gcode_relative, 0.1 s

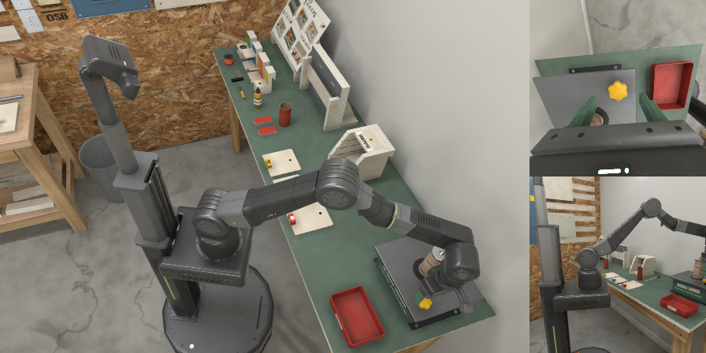R 735 -142 199, 0 0 -100, -91 -42 -1, 75. Base. Camera 288 -621 1288, -7 61 -79, 99 13 2

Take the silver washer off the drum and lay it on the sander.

G91 G1 X0.4 Y1.7 Z21.2 A0.0 B0.0 C-4.0 S75.4
